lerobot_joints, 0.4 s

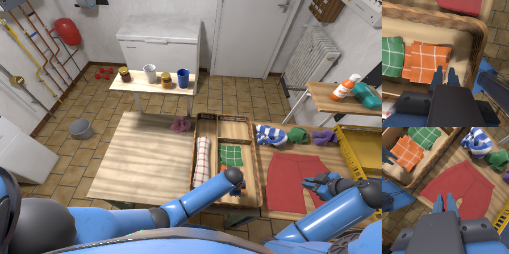R joints 54 -1 122 26 -112 -92, 360 -444 234, 40 15 -91, 73 -66 21, 12. L joints -54 12 80 5 -77 -37, 353 -189 78, 8 -26 -96, -100 0 -9, 17. Torso joints 801. Base. Head 6 54. Camera 103 7 917, 58 6 -81, 10 -99 0
{"right_j1.pos": 53.9, "right_j2.pos": -0.6, "right_j3.pos": 122.1, "right_j4.pos": 26.1, "right_j5.pos": -112.0, "right_j6.pos": -92.2, "right_grip.pos": 13, "left_j1.pos": -53.8, "left_j2.pos": 11.9, "left_j3.pos": 80.3, "left_j4.pos": 5.1, "left_j5.pos": -77.1, "left_j6.pos": -37.2, "left_grip.pos": 18, "t1.pos": 801.2, "forward.pos": 0.0, "left.pos": 0.0, "turn_left.pos": 0.0, "pan.pos": 5.7, "tilt.pos": 54.2}

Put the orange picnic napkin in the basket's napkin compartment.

{"right_j1.pos": 53.9, "right_j2.pos": -0.6, "right_j3.pos": 122.1, "right_j4.pos": 26.1, "right_j5.pos": -112.0, "right_j6.pos": -92.2, "right_grip.pos": 13, "left_j1.pos": -53.7, "left_j2.pos": 11.8, "left_j3.pos": 81.0, "left_j4.pos": 5.1, "left_j5.pos": -77.8, "left_j6.pos": -37.3, "left_grip.pos": 18, "t1.pos": 801.2, "forward.pos": 0.0, "left.pos": -0.2, "turn_left.pos": 0.0, "pan.pos": 5.7, "tilt.pos": 54.2}
